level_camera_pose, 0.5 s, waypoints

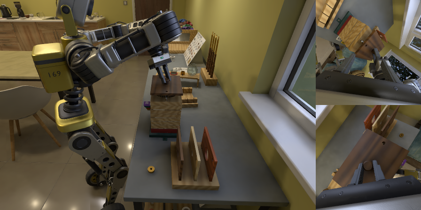R 42 370 793, 35 87 -36, -73 0 -69, 27. L 27 296 948, 12 68 -72, 45 -68 -58, 75. Base. Camera 653, 0 55 84, 100 0 0
R510593448535587464427500431027 L507574487512568428545432442075 B500500500

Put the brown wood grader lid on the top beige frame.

R510595448535587464427500431000
